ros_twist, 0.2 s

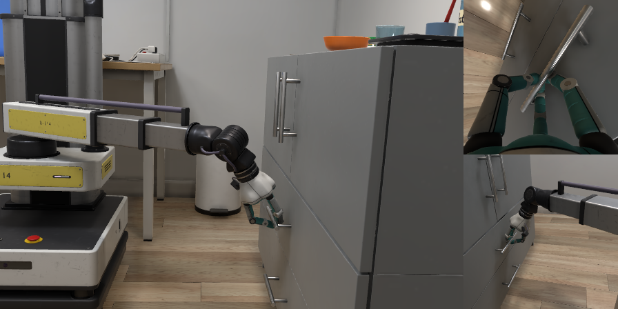R 370 717 373, -13 52 -85, 0 85 52, 0, tips 0 -10 141, 5 3 146, -5 1 145. Camera 1516 519 765, -98 7 -19, 6 100 4

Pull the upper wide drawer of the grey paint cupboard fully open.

twist: {linear: {x: -0.004, y: -0.111, z: -0.001}, angular: {x: 0.00, y: 0.00, z: 0.00}}
gripper: {position: 0.020}
thumb: {thumb_x: 0.000, thumb_y: 0.000, thumb_z: 0.000}
index: {index_x: -0.004, index_y: -0.002, index_z: -0.008}
middle: {middle_x: 0.008, middle_y: -0.003, middle_z: 0.002}
